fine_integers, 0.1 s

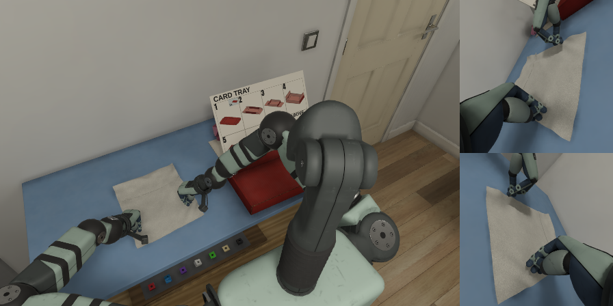R 537 41 33, 4 3 -100, 77 64 5, 0, tips 11 52 98, 17 37 103, 4 35 101, -11 44 102. L 516 225 32, 4 -3 -100, -87 50 -5, 0, tips 11 -49 99, 18 -39 104, 4 -34 100, -11 -44 102. Base. Camera -87 206 911, 62 -33 -71, -47 -88 0
53650,4058,3275,13180,28248,654,0,1117,5169,9773,1721,3703,10277,389,3484,10074,-1081,4433,10240,51600,22456,3242,-15630,27004,-685,0,1104,-4888,9904,1778,-3880,10432,409,-3360,9991,-1056,-4374,10235,0,0,0

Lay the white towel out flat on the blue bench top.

53284,3924,3297,14446,27612,618,0,1229,3244,10393,1770,4637,10510,296,4595,10483,-1081,4653,10242,51319,22433,3252,-16695,26257,-634,0,1264,-3386,10404,1784,-4661,10527,310,-4562,10537,-1056,-4642,10234,2,7,-1
